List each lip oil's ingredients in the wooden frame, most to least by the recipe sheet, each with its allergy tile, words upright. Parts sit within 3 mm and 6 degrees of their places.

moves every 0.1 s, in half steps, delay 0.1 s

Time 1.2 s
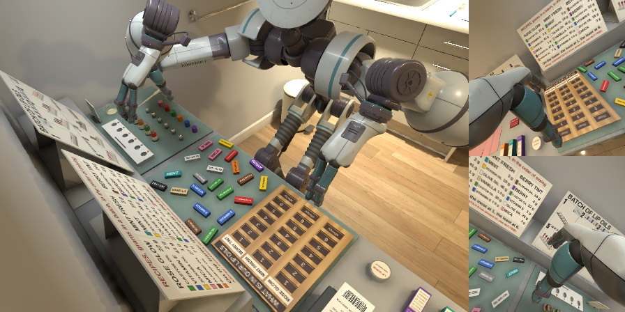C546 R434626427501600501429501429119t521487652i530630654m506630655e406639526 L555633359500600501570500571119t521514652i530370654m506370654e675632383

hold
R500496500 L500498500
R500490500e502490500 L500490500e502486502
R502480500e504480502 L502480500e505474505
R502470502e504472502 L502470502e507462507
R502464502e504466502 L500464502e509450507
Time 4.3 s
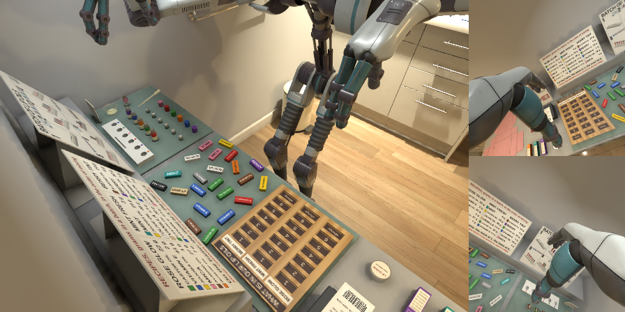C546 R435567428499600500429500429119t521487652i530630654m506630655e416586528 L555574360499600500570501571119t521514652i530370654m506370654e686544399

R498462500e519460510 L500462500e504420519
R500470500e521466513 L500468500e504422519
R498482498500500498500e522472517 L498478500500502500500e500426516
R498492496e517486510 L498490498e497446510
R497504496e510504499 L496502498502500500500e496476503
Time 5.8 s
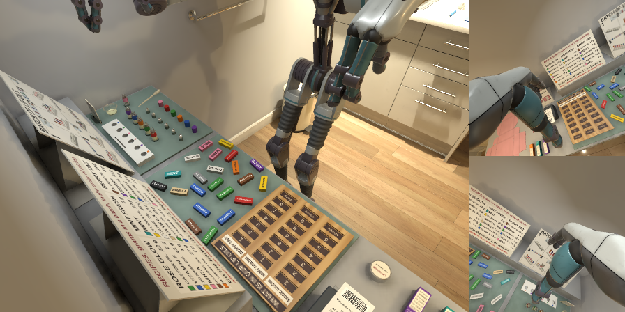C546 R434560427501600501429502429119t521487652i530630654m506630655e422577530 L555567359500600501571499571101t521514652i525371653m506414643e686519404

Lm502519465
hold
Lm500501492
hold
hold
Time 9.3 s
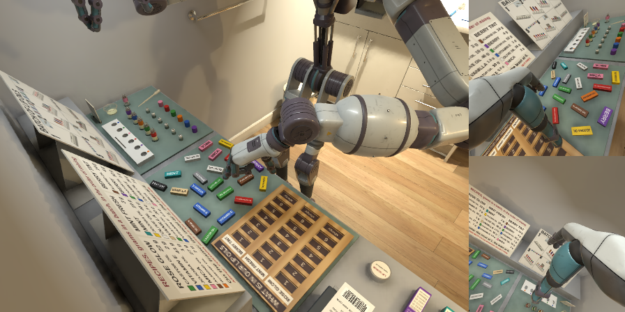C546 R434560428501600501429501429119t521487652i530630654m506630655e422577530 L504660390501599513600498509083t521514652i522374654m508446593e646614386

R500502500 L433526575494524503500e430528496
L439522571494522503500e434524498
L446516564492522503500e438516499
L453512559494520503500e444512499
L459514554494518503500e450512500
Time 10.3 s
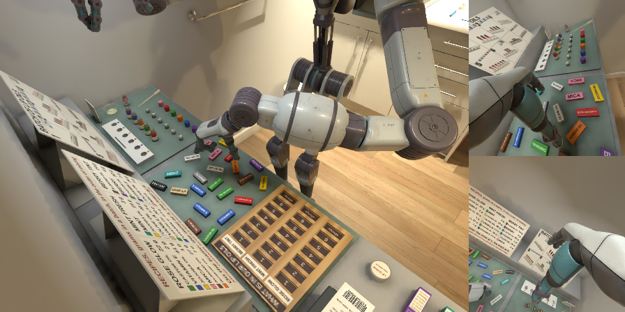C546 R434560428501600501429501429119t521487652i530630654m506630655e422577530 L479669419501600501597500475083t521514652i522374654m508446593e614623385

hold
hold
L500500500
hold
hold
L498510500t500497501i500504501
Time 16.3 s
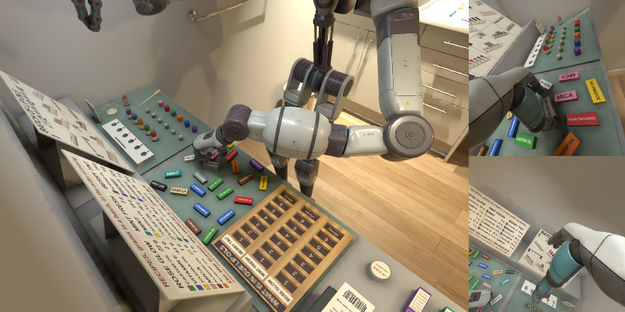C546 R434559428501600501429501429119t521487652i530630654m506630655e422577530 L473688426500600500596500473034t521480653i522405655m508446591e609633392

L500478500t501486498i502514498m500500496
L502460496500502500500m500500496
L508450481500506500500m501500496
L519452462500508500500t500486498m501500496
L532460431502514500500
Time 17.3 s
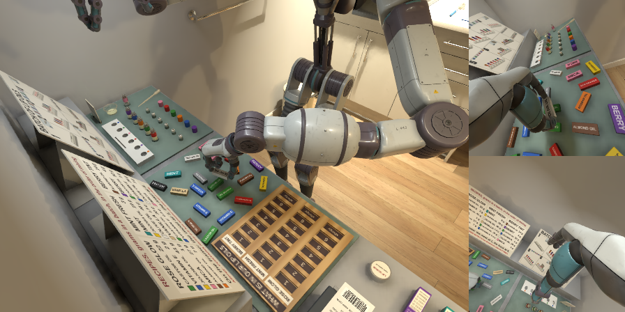C546 R434560427501600501429501429119t521487652i530630654m506630655e422577530 L486674400500600500589500454032t521479653i522406654m509445579e620618383

L552502387500524498500
L552502387500524498500
L551502391500524498500
L546504401498522498500e493482491
L536516422498516498500e489488493
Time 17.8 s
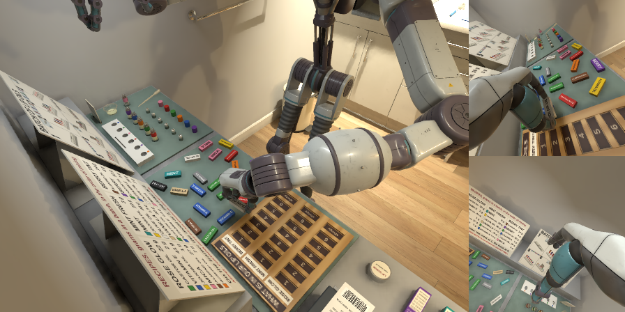C546 R434559428501600501429501429119t521487652i530630654m506630655e422577530 L498674373499600500577501437033t521479653i522406654m509444579e624613381

L525530443498512498500
L516540470498508498500
L506532485
L503520494
hold
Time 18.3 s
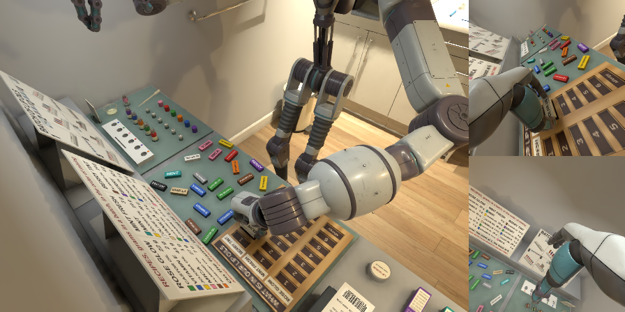C546 R434560427501600501429501429119t521487652i530630654m506630655e422577530 L506681356500600500569500428033t521479653i522406654m509444579e621613380

hold
hold
L500502502
L498504502502500500500
L498504502
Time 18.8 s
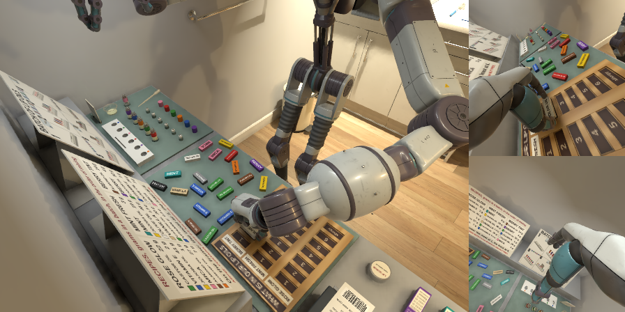C546 R434559428501600501429501429119t521487652i530630654m506630655e422577530 L506682356500600500569500428033t521479653i522406654m509444579e621613381

L500504502
L500504500
hold
L500502500
hold
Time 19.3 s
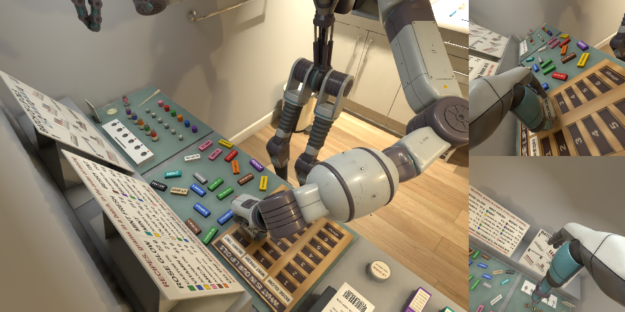C546 R434559428501600501429501429119t521487652i530630654m506630655e422577530 L506683356500600500569500428033t521479653i522406654m509444579e621614381

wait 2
Lt502489499i501511499
Lt500496500i500504500
Lt500501500i500499500
hold
Lt500501500
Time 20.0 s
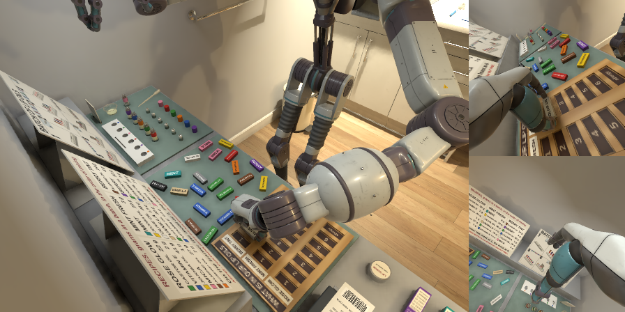C546 R434559428501600501429501429119t521487652i530630654m506630655e422577530 L506683357500600500569500428035t521480653i522404655m509444579e621614381

Li500499500
Lt500503500i500497500
Lt500505500i500495500m500501504
Lt500504500m500500507
Li500498500m500500507
L500496500m499500508
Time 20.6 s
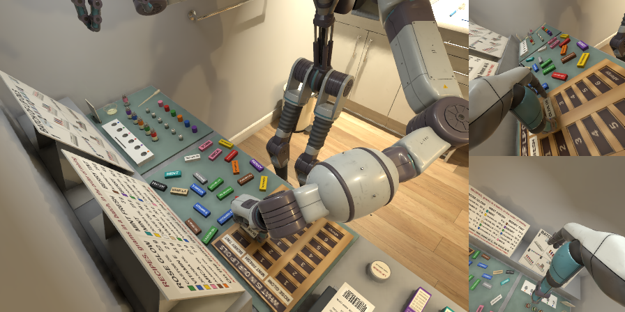C546 R434559428501600501429501429119t521487652i530630654m506630655e422577530 L506683357500600500569500428041t521484653i522400655m509445581e621614381

L500478500m499500506
L498460502t500501500i499499500m500501505
L486458512
L472470529500498498500t500501500i500498500m500500502
L450484548500496498500e476500497
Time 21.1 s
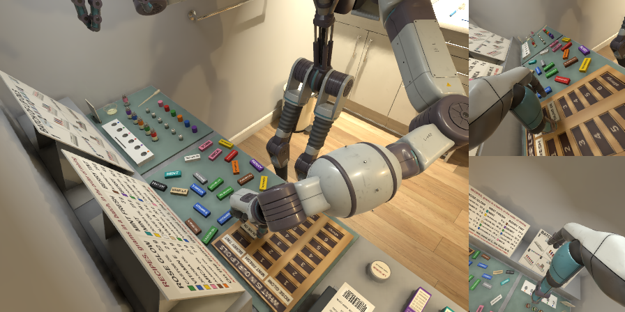C546 R434559427501600501429501429119t521487652i530630654m506630655e422576530 L505676358500600500569500428043t521486653i521398655m509446592e621612380

L432494564500496500500e464506500
L422500575500496500500e455514505
L420500577500494500500e449516508
L418498579500494502500e444516509
L418498579500494502500e442516511
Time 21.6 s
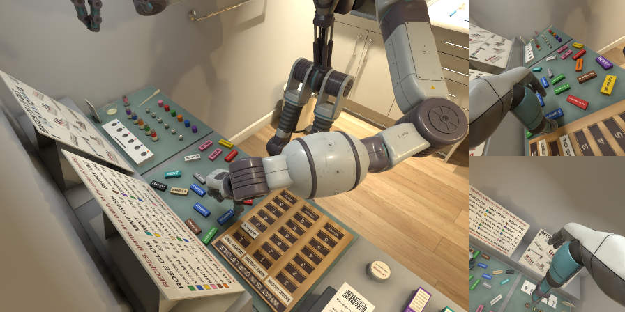C546 R434560427501600501429501429119t521487652i530630654m506630655e422577530 L487675375501600500572499431044t521486653i521397655m508445593e611614380

L422500577e440516513
L429502570502496502500e444514513
L443514556
L459526539500498500500
L477532523500498500500
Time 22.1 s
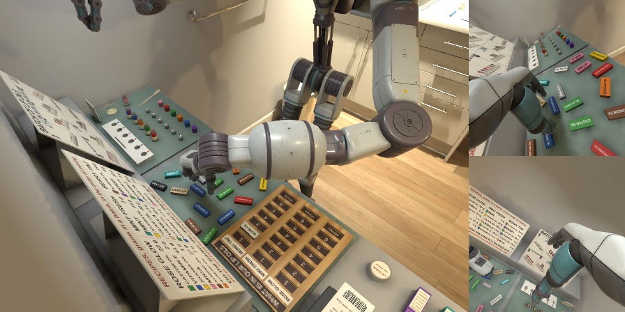C546 R434559428501600501429501429119t521487652i530630654m506630655e422576530 L467676394501600500575500434044t521486653i521397655m508445593e595618384

L489530511
L498520502
hold
hold
hold
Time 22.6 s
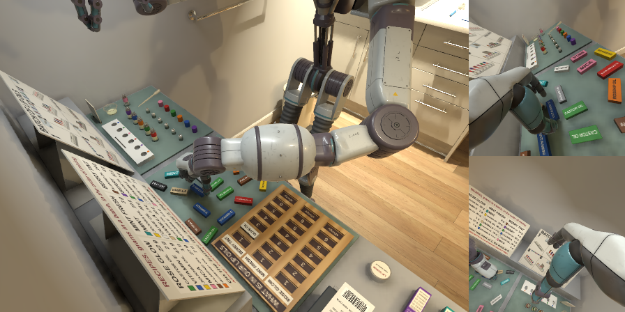C546 R434559427501600501429501429119t521487652i530630654m506630655e422576530 L464682397501600501576499434044t521486653i521397655m508445593e592621386

L500512502
L500522502
L500524500
L500520498t500498500i500502500
L500514500t500494500i500505500
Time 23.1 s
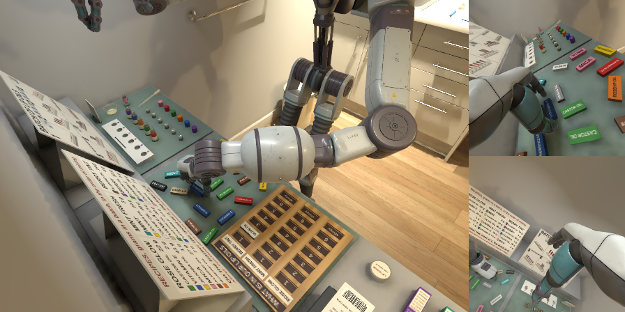C546 R434560428501600501429501429119t521487652i530630654m506630655e422577530 L464685397501600501575500434044t521486653i521397655m508445593e592623387

L500508502t500491500i500509500
Lt500491500i500510500
Lt500497500i500503500m500500499
Lt501493499i501507499m500500496
Lt501488498i502512498
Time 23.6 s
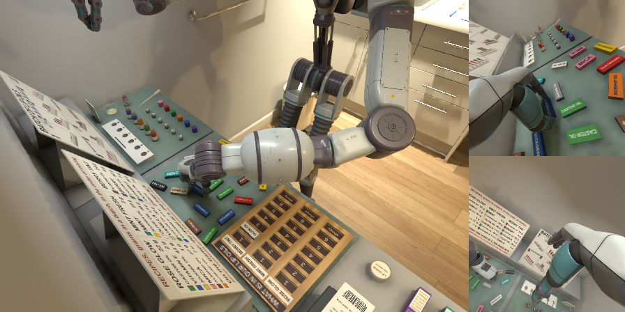C546 R434559428501600501429501429119t521487652i530630654m506630655e422576530 L464687397501600500575500434034t521480653i521404655m508445593e592624388

L500496500t501487498i502512498m500500496
L500478500t501485498i502514498m500500496
L504460498m500500496
L523450493m500500496
L548452488500502500500m500500496
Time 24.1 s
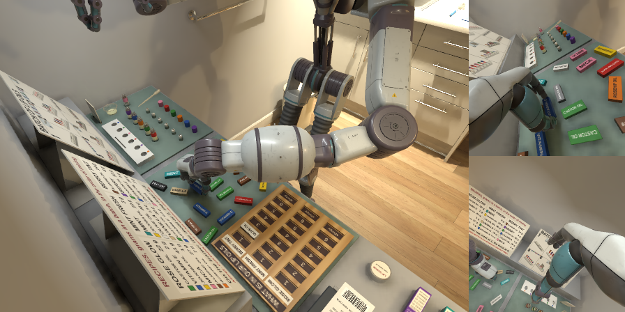C546 R434559427501600501429501429119t521487652i530630654m506630655e422576530 L464683397501600500576500435032t521478653i522405654m508445586e592622387

L581462478500504500500e578474475
L608476473500506500500m500500496e601474478
L625490469502506500500e615478486
L631498467502506498500e618476492
L633502466502508498500m500499499
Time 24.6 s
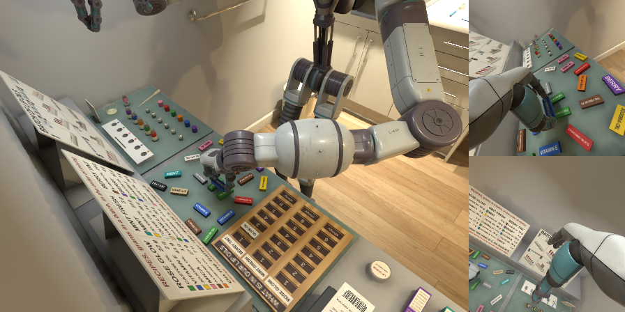C546 R434560427501600501429501429119t521487652i530630654m506630655e422577530 L487674391500600499573500432032t521478653i522405654m508445580e615616381

L633500466502508498500
L629500467502506498500
L618504470502506498500
L596516475
L569528482500504498500
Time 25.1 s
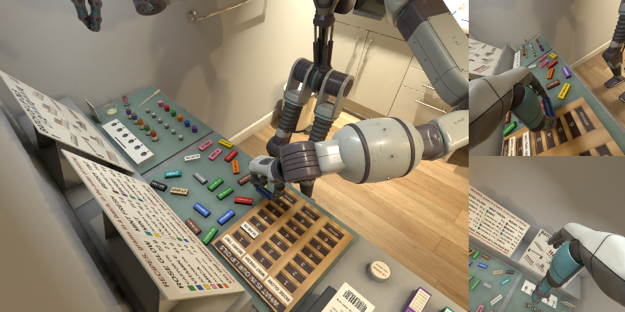C546 R434559428501600501429501429119t521487652i530630654m506630655e422577530 L522674383500600500569500428033t521478653i522405654m508444579e645607383

L539536491e522492505
L517534494
L504520497500500498500
hold
hold
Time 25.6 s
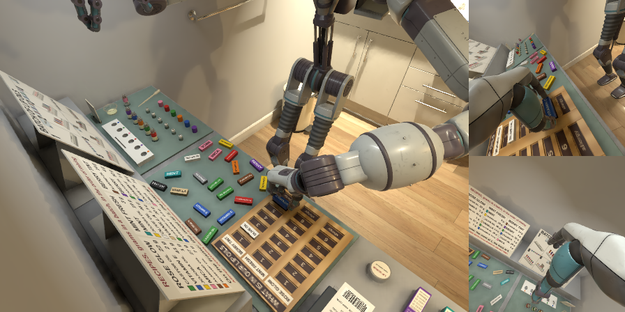C546 R434560427501600501429501429119t521487652i530630654m506630655e422577530 L532682380501600500568500426033t521478653i522405654m508444579e652606384

hold
hold
L500502500
L500506500
L500508500502498500500
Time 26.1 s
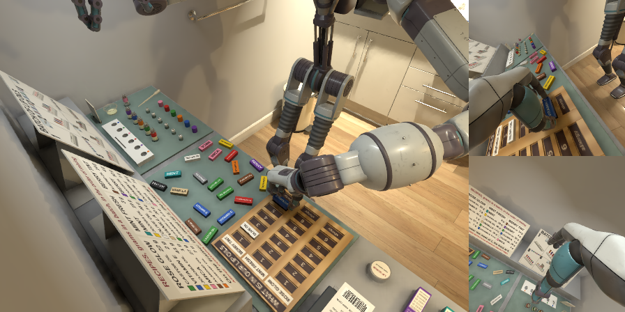C546 R434559428501600501429501429119t521487652i530630654m506630655e422577530 L532681380501600500568499426033t521478653i522405654m508444579e652606384

L500506500
L500504500500500500500
L500504500
hold
hold
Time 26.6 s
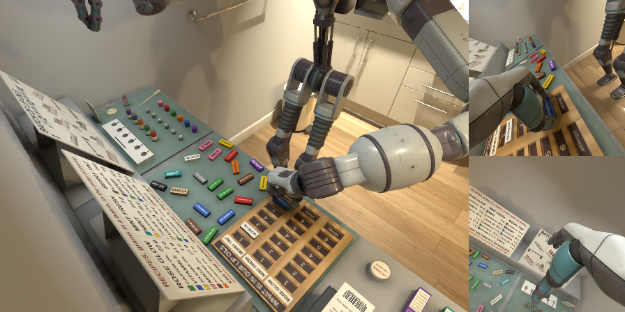C546 R434559428501600501429501429119t521487652i530630654m506630655e422577530 L532683380501600501568500427033t521478653i522405654m508444579e652606385

hold
Lt501493499i500507499
Lt499500500i500501500
Lt500501500i500499500
hold
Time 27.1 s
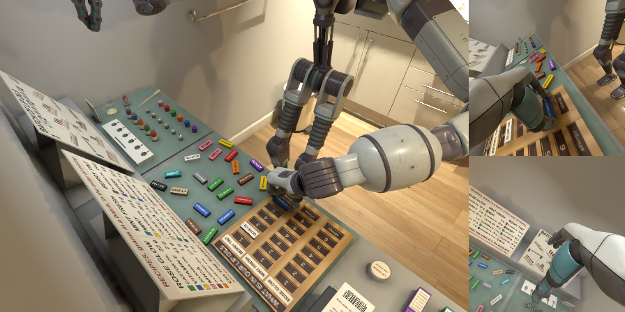C546 R434559428501600501429501429119t521487652i530630654m506630655e422577530 L532683380501600501568500427035t521480653i522405654m508444579e652607385

Lt500501500i500499500
Li500499500
Lt500505500i500495500m500500501
Lm500501506
Li500497500m500502509
Lm500501509
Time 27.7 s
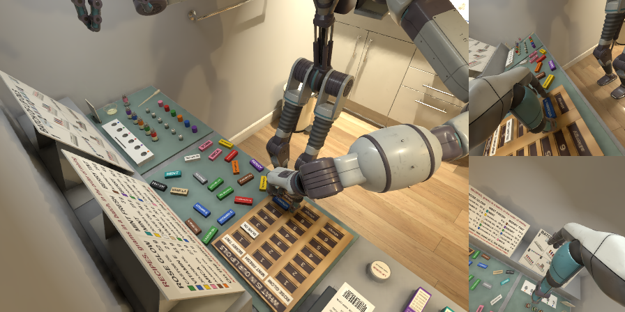C546 R434559428501600501429501429119t521487652i530630654m506630655e422577530 L532683380501600501568500427041t521484653i522400654m508445581e652607385

L500490500m500500507
L500468500
L493454509500494500500t500501500i500498500m500500503
L479456526500484500500
L458470547500470500500t500501500
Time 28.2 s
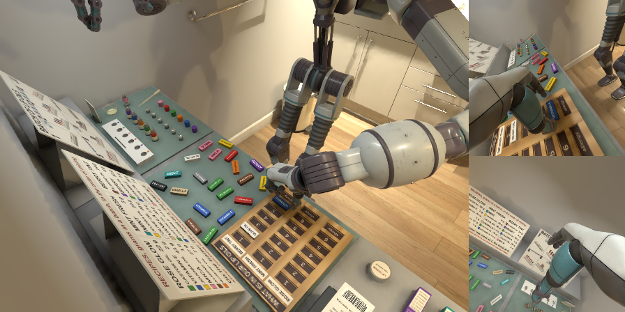C546 R434559427501600501429501429119t521487652i530630654m506630655e422577530 L531677381501600500569500428043t521486653i522399654m508446592e653604384

L435484571500454500500
L424496583500446502500e484516500
L423498587500446502500e475540509
L423498587500448504500e464586530
L421498587498446504500e451628555
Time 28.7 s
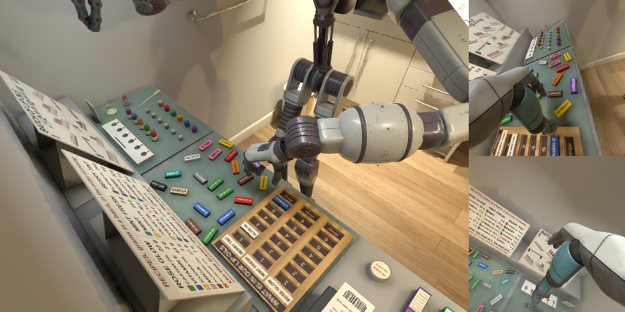C546 R434560428501600501429501429119t521487652i530630654m506630655e422577530 L515673399502600501592498462044t521486653i522397654m508446593e649609385

L421500589498442502500e432634564
L415496590498438502500e410622564
L410498594498436502500e389614567
L412500596498436502500e374608578
L414498592496438502500e365596586
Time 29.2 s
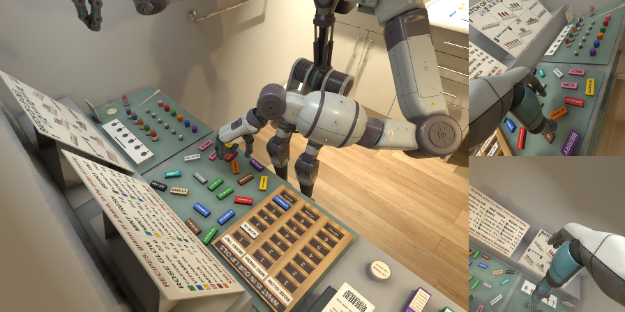C546 R434560427501600501429501429119t521487652i530630654m506630655e422577530 L493674423501600502599498515044t521486653i522397654m508446593e628641400

L417498589496440500500e360582594
L419502589496442500500e357568602
L430514578496450500500e382550593
L448536560496462498500
L467544536498478498500
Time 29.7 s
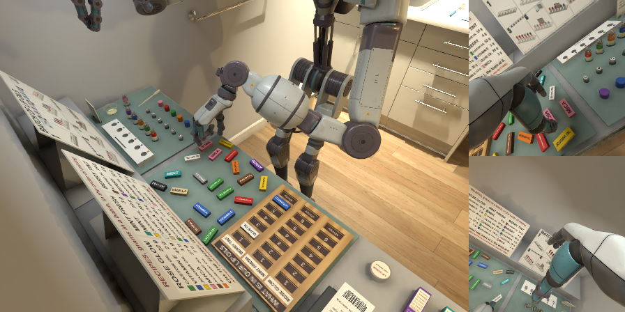C546 R434559428501600501429501429119t521487652i530630654m506630655e422576530 L473674445500600501579499561044t521486653i522397654m508446593e593661425

L484540518498490500500
L495526505
hold
hold
hold
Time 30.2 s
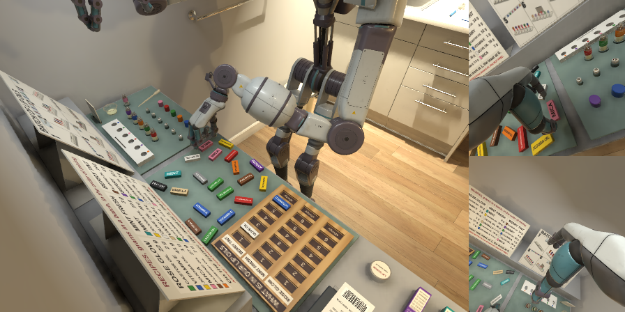C546 R434559427501600501429501429119t521487652i530630654m506630655e422577530 L467683451501600500569499572044t521486653i522397654m508446593e588665433

L500512504
L500522504
L500526502
L498522500t500498500i500502500
L500514500t500495500i500506500
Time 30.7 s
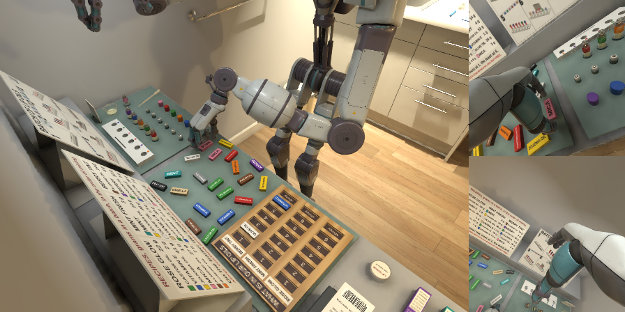C546 R434560428501600501429501429119t521487652i530630654m506630655e422577530 L467686452502600500570499572044t521486653i522397654m508446593e589666434

L500506502t500491500i500509500
L500502500t500496500i500501500
Lt500497500i500503500m500500499
Lt501493499i501509499m500500497
Lt501487498i501515498m500501496
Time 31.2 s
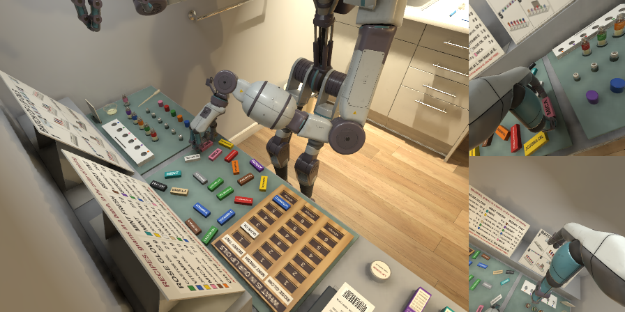C546 R434559428501600501429501429119t521487652i530630654m506630655e422577530 L467688452501600500570499572035t521480653i522403654m508446593e590666434

L500498500t501487498m500500496
L500480500t500486498i501514499m500500496e491494493
L502458498m500500496e488490486
L512448483500510500500m500500496e504482468
L529452461500522500500t501486498i502514498m500500496e533476446
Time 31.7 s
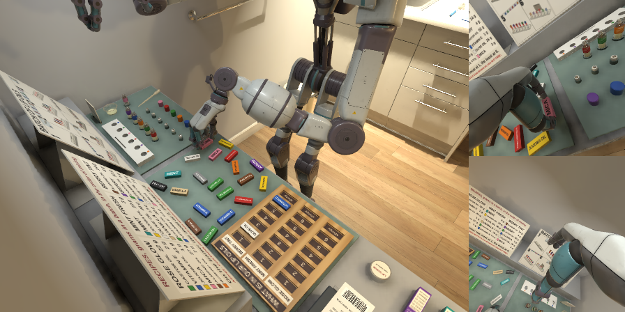C546 R434559428501600501429501429119t521487652i530630654m506630655e422577530 L467684452501600500570499572032t521478653i521406655m508446586e588665433

L550456434500538500500e573462416
L569464414500552500500m500500496e606450404
L576476400502560500500e628454425
L579494399502562498500e635444432
L581502397502562500500m500498499
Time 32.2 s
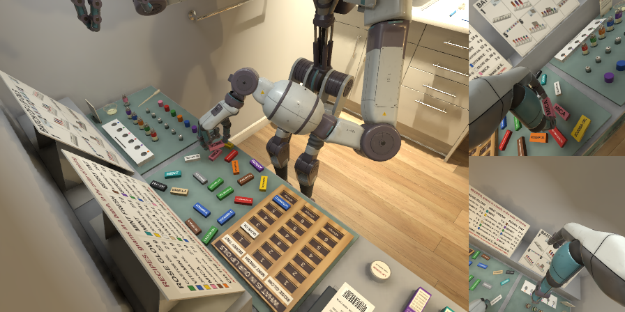C546 R434559427501600501429501429119t521487652i530630654m506630655e422577530 L478674436501600498589500546032t521479653i522406655m508446581e609655414

L581500393502564500500
L582504391502564500500
L582502389504564500500
L582502391504562498500e570414458
L577500392504560500500e546434471
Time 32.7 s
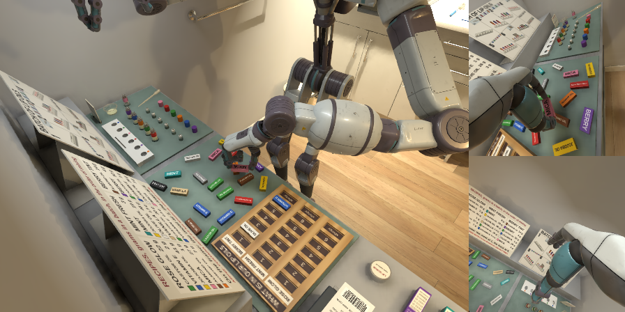C546 R434560427501600501429501429119t521487652i530630654m506630655e422577531 L502674406501600498598499482033t521479653i522406655m508444579e640630394

L575502396502560498500e527452477
L573502398502558498500
L560516417502548498500
L546530437502534498500
L529540463500522496500
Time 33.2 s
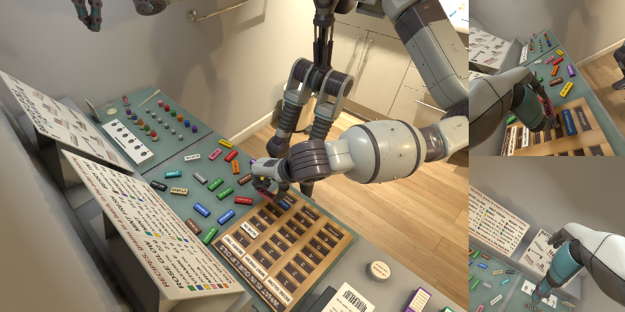C546 R434559427501600501429501429119t521487652i530630654m506630655e422577530 L522674379499600500576501435033t521479653i522406655m508444579e647618388

L512536481500512496500
L505524495
L502510498
hold
hold
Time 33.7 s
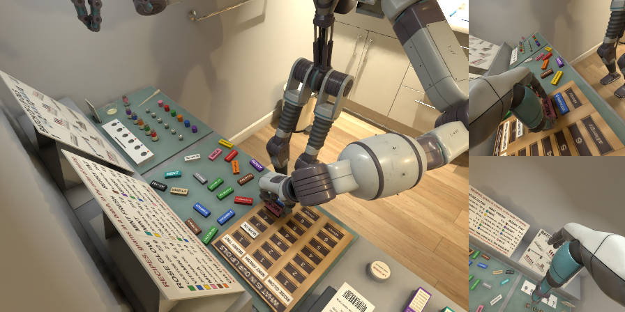C546 R434560428501600501429501429119t521487652i530630654m506630655e422577530 L526681374500600501568501427033t521479653i522406655m508444579e645619389

L500504502
L500506502
L500506502
L500506500
L500506500
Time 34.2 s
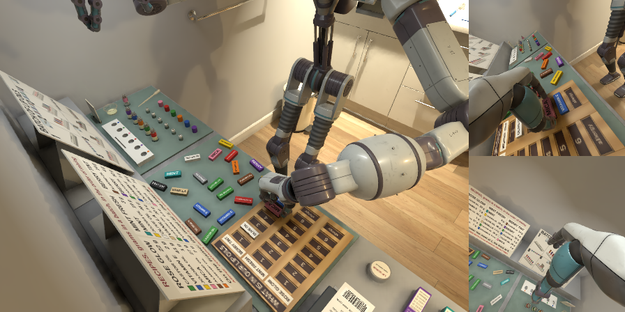C546 R434560427501600501429501429119t521487652i530630654m506630655e422577530 L526682375501600501568500427033t521479653i522406655m508444579e645620389

L500506500
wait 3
Lt501493499i501507499
Lt500501500i500501500
Li500499500
hold
Lt500500499i500499500
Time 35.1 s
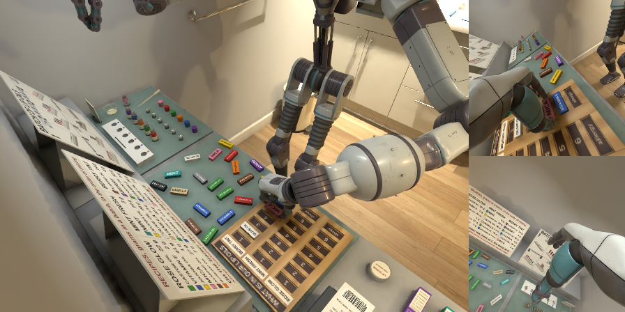C546 R434559428501600501429501429119t521487652i530630654m506630655e422577530 L526683375501600501568500427036t521481653i522405655m508444579e645620389

Lt500501500i500499500
Lt500505500i500495500m500500501
Li500494500m500501506
Lt500503500i500496500m500502509
Li500499500m500501509
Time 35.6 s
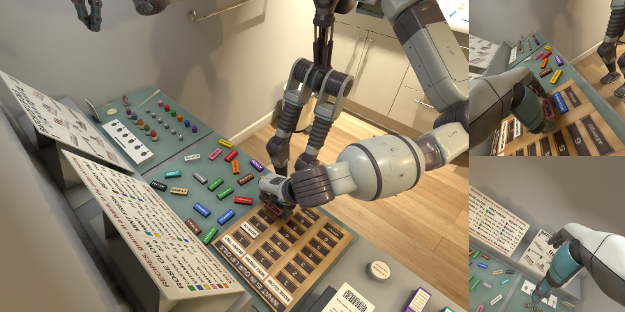C546 R434560428501600501429501429119t521487652i530630654m506630655e422577530 L526683375501600501568500427042t521484653i521400655m508445581e645620389

L500488500m500500507
L500468500
L491458505500506502500t500501500i500499500m500500503
L478462514500520500500
L457476525500540500500
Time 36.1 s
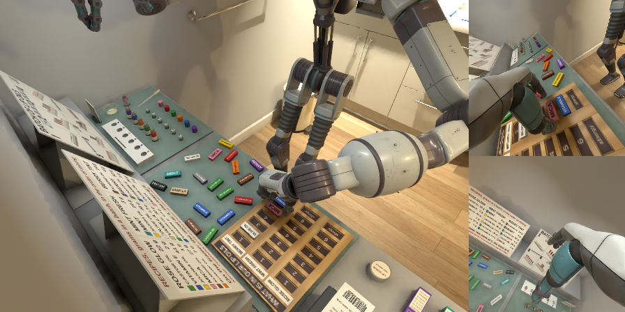C546 R434559427501600501429501429119t521487652i530630654m506630655e422576530 L525678375500600500567500426043t521486653i521399655m508446592e644619388

L431490538500560500500
L416500548500574498500
L407500553498580498500
L405498555498584498500e333498498
L407498557498586498500e330488506
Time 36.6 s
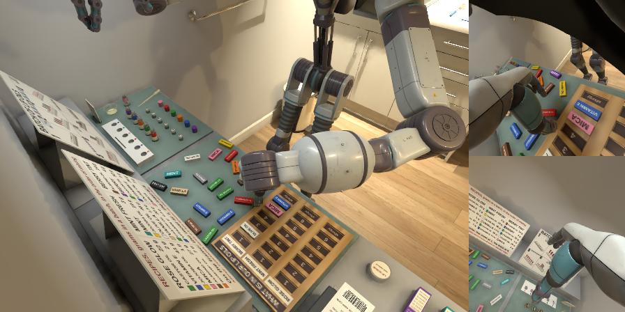C546 R434560427501600501429501429119t521487652i530630654m506630655e422577530 L510675384499600501524501403044t521486653i521398655m508446593e614623385

L408498558498584498500e338468505
L411502556498580498500e349436498
L422506545498568498500e369420496
L442514533498552498500e399430502
L467528524500534498500e433454506
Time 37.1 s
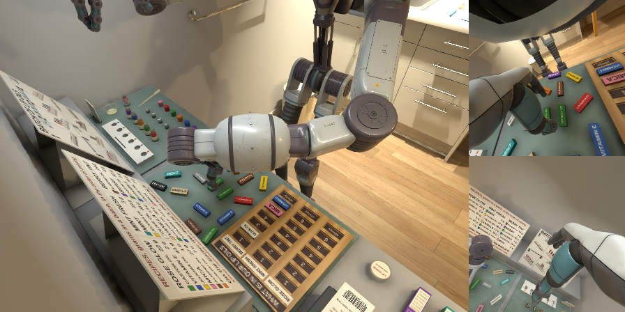C546 R434559428501600501429501429119t521487652i530630654m506630655e422576530 L483675400500600500445500416044t521486653i521398655m508446593e574611386

L484532512500516500500e461470503
L494524501500506502500e484480500
hold
hold
hold
